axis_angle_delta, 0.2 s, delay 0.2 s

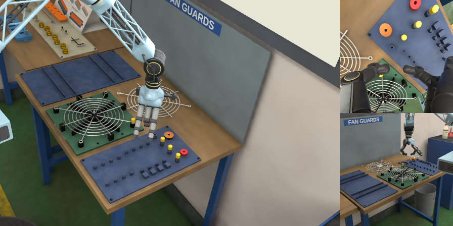R 710 -202 110, -3 -2 -100, -79 -62 4, 31, tips 0 -28 157, 30 124 157, 0 26 160, -30 121 161. Camera -142 -1101 1164, 57 53 -63, 74 -67 11

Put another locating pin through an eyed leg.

position: 0.8 -13.5 -0.7; rotation: -0.59 0.81 0.04 0.5; gripper: 3.0; thumb: 0.0 0.0 0.0; index: 0.0 0.0 0.0; middle: 0.0 0.0 0.1; ring: 0.0 0.3 -0.3
